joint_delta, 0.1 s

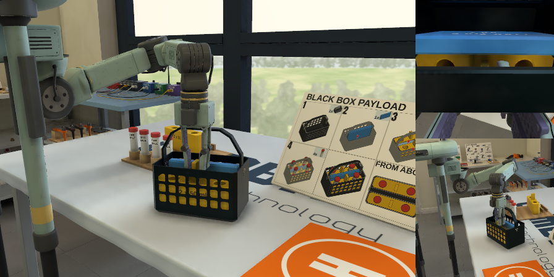R joints 5 105 83 121 73 88 -145, 378 -375 135, 0 0 -100, 31 -95 0, 30. Torso joints 616. Base. Camera -305 -938 414, 77 59 -24, 61 -79 -1

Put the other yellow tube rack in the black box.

R499509486495486508503500 B500500500
